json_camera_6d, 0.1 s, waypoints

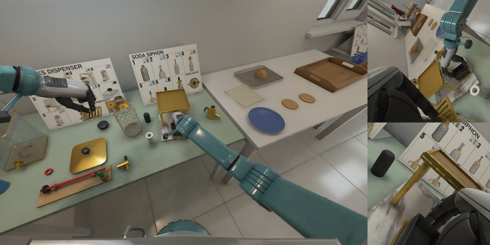R -35 24 709, -8 49 87, -20 -86 47, 59, tips 15 8 124, 21 82 125, 4 83 125. L -301 -45 439, -6 43 90, -87 41 -26, 0, tips 15 -37 124, 17 -51 125, 6 -45 63. Base. Head 0 50. Camera 1369, 0 -64 -77
{"right": {"position": [-0.035, 0.024, 0.709], "rotation": [-0.977, 0.139, -0.164, -0.202, -0.859, 0.470], "gripper": 0.059, "thumb": [0.015, 0.008, 0.124], "index": [0.021, 0.082, 0.125], "middle": [0.004, 0.083, 0.125]}, "left": {"position": [-0.301, -0.045, 0.439], "rotation": [0.481, 0.802, -0.355, -0.875, 0.411, -0.255], "gripper": 0.000, "thumb": [0.015, -0.037, 0.124], "index": [0.017, -0.051, 0.125], "middle": [0.006, -0.045, 0.063]}, "base": [0.000, 0.000, 0.000], "head": [0.000, 0.874]}

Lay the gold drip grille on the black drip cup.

{"right": {"position": [-0.032, 0.025, 0.709], "rotation": [-0.978, 0.133, -0.158, -0.193, -0.861, 0.470], "gripper": 0.044, "thumb": [0.016, 0.025, 0.123], "index": [0.021, 0.072, 0.125], "middle": [0.004, 0.076, 0.125]}, "left": {"position": [-0.301, -0.045, 0.440], "rotation": [0.481, 0.801, -0.355, -0.875, 0.414, -0.253], "gripper": 0.000, "thumb": [0.017, -0.046, 0.121], "index": [0.018, -0.042, 0.122], "middle": [0.006, -0.044, 0.064]}, "base": [0.000, 0.000, 0.000], "head": [0.000, 0.874]}
